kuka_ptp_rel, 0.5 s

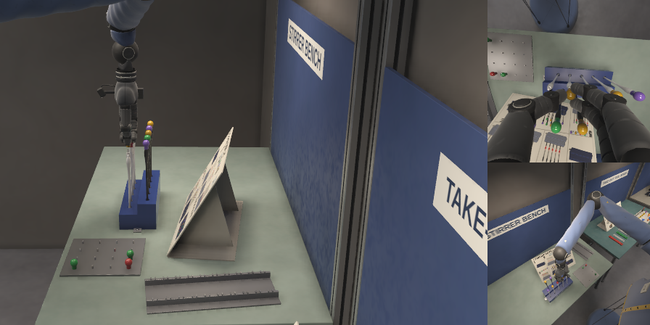R joints 103 18 -112 114 -68 4 111, 641 20 265, 0 0 -100, 29 96 0, 5, tips 0 -15 176, 15 12 178, -15 13 178. Torso joints 912. Base. Camera 267 -1819 866, 36 87 -34, 93 -37 3

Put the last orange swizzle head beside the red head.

PTP_REL {A1 -0.85, A2 -0.07, A3 -0.39, A4 -0.31, A5 0.28, A6 -0.86, A7 -0.28}
GRIP(0.0)
